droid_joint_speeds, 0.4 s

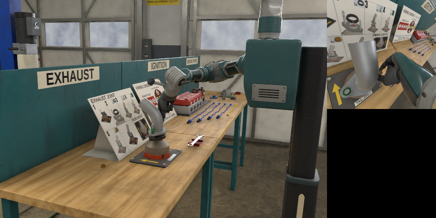R joints 72 45 -84 119 -135 106 -57, 496 -149 169, 3 10 -99, 61 -79 -6, 4, tips 15 34 125, 15 62 125, 6 44 67, -10 40 60, -21 40 54. Torso joints 800. Base. Camera -4 1110 491, 36 -91 -20, -93 -37 2

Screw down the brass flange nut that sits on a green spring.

[0.03, 0.24, -0.10, 0.17, -0.20, -0.50, -0.58, 0.94, -0.002, -0.029, 0.007, -0.002, 0.023, 0.004, 0.000, 0.000, 0.005, 0.000, 0.000, 0.000, -0.001, 0.000, 0.003, 0.000, 0.000, 0.000, 0.000]
